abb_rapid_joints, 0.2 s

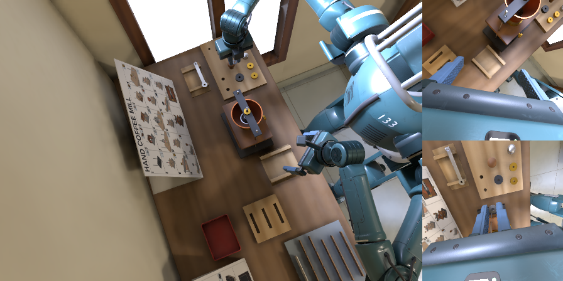R joints 108 80 -96 119 -84 99 -50, 362 -363 210, 0 -4 -100, -100 1 0, 16. L joints 100 37 -83 139 -98 73 -129, 317 17 238, 28 -41 -87, -82 -58 0, 110. Torso joints 378. Base. Camera 576 215 1241, -3 -31 -95, -93 37 -9
T_ROB_R: MoveAbsJ [107.6,79.8,-96.5,119.3,-83.5,99.3,-49.7], vmax, fine, tool0;
T_ROB_R: g_MoveTo 16.2;
T_ROB_L: MoveAbsJ [99.8,36.6,-82.9,138.8,-97.7,72.9,-128.8], vmax, fine, tool0;
T_ROB_L: g_MoveTo 110.0;
Set_torso [378.5];
Set_base [0.0,0.0,0.0];

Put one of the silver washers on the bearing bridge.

T_ROB_R: MoveAbsJ [110.1,73.1,-96.8,119.5,-80.1,99.4,-43.0], vmax, fine, tool0;
T_ROB_R: g_MoveTo 13.3;
T_ROB_L: MoveAbsJ [99.7,36.7,-83.0,138.8,-97.9,72.8,-128.8], vmax, fine, tool0;
Set_base [0.0,-0.2,0.0];
